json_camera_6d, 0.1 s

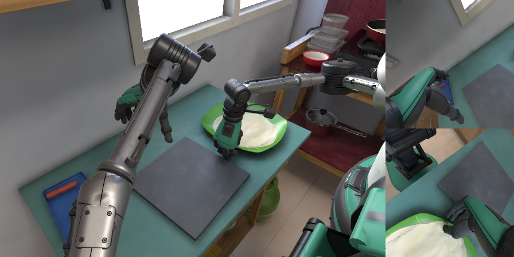R 143 63 831, 29 36 89, -46 87 -20, 17, tips 14 29 125, 21 61 126, 4 61 125, -13 62 122, -27 64 109. L -95 -6 555, 0 76 64, 74 43 -51, 96, tips 15 12 123, 21 -106 124, 4 -106 125, -13 -107 122, -28 -104 102. Base. Camera 611, 0 -76 -65
{"right": {"position": [0.143, 0.063, 0.831], "rotation": [0.842, 0.349, -0.412, -0.458, 0.866, -0.201], "gripper": 0.017, "thumb": [0.014, 0.029, 0.125], "index": [0.021, 0.061, 0.126], "middle": [0.004, 0.061, 0.125], "ring": [-0.013, 0.062, 0.122], "little": [-0.027, 0.064, 0.109]}, "left": {"position": [-0.095, -0.006, 0.555], "rotation": [0.672, -0.477, 0.566, 0.740, 0.434, -0.513], "gripper": 0.096, "thumb": [0.015, 0.012, 0.123], "index": [0.021, -0.106, 0.124], "middle": [0.004, -0.106, 0.125], "ring": [-0.013, -0.107, 0.122], "little": [-0.028, -0.104, 0.102]}, "base": [0.000, 0.000, 0.000]}

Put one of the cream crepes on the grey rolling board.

{"right": {"position": [0.142, 0.065, 0.830], "rotation": [0.846, 0.345, -0.406, -0.430, 0.892, -0.139], "gripper": 0.000, "thumb": [0.015, 0.037, 0.124], "index": [0.021, 0.060, 0.126], "middle": [0.004, 0.060, 0.126], "ring": [-0.013, 0.060, 0.122], "little": [-0.027, 0.062, 0.109]}, "left": {"position": [-0.095, -0.006, 0.555], "rotation": [0.672, -0.477, 0.566, 0.741, 0.434, -0.513], "gripper": 0.096, "thumb": [0.015, 0.012, 0.123], "index": [0.021, -0.106, 0.124], "middle": [0.004, -0.106, 0.125], "ring": [-0.013, -0.107, 0.122], "little": [-0.028, -0.104, 0.102]}, "base": [0.000, 0.000, 0.000]}
